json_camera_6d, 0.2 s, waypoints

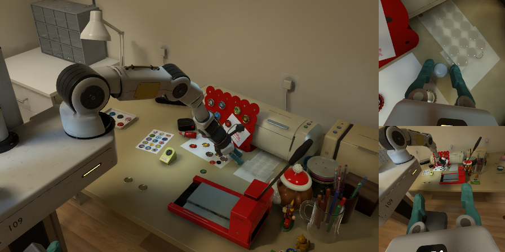R -174 203 550, 36 -30 89, 93 13 -34, 72. L 192 123 1383, 65 64 41, -1 54 -84, 31. Camera 875, 0 -84 -54
{"right": {"position": [-0.174, 0.203, 0.550], "rotation": [0.014, -0.946, -0.323, 0.933, 0.128, -0.335], "gripper": 0.072}, "left": {"position": [0.192, 0.123, 1.383], "rotation": [0.762, -0.542, -0.354, -0.008, 0.539, -0.842], "gripper": 0.031}}

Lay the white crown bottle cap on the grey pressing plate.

{"right": {"position": [-0.174, 0.203, 0.550], "rotation": [0.012, -0.946, -0.323, 0.933, 0.127, -0.336], "gripper": 0.072}, "left": {"position": [0.192, 0.123, 1.383], "rotation": [0.757, -0.547, -0.357, -0.008, 0.539, -0.842], "gripper": 0.027}}
